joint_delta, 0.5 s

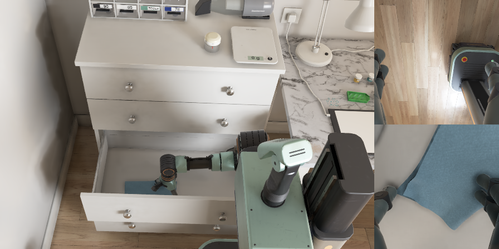R joints -12 26 101 26 -87 54, 357 -367 359, 0 0 -100, 66 -76 0, 105, tips 0 -63 146, 12 59 147, -12 60 147. L joints -3 146 114 -37 68 -76, 410 362 853, 0 0 -100, 0 -100 0, 126, tips 0 75 145, 12 -74 147, -12 -74 147. Torso joints 370. Camera 332 583 2006, -3 -64 -77, -100 -1 4

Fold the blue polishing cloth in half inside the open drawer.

R508554552554451536504t500498500i500504500m500503500
